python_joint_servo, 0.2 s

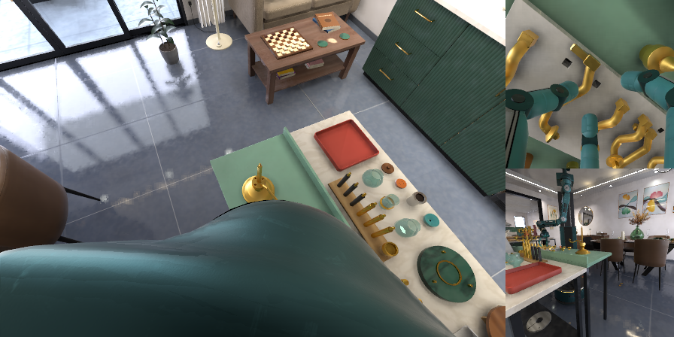R joints 80 5 78 32 -106 53, 189 -277 828, 2 -5 -100, -66 -75 2, 47, tips 0 -22 152, 38 22 152, -26 15 154. Torso joints 825. Base. Camera 91 18 1700, 44 13 -89, 28 -96 0
arm.servo_j([1.391, 0.095, 1.368, 0.560, -1.847, 0.933])
arm.gripper.move(0.047)
arm.move_thumb(0.000, -0.022, 0.152)
arm.move_index(0.038, 0.022, 0.152)
arm.move_middle(-0.026, 0.015, 0.154)
torso.move(0.825)
base.move(0.000, 0.000, 0.000)

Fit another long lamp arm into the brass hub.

arm.servo_j([1.387, 0.100, 1.346, 0.556, -1.836, 0.919])
arm.gripper.move(0.044)
arm.move_index(0.039, 0.022, 0.152)
arm.move_middle(-0.023, 0.013, 0.153)
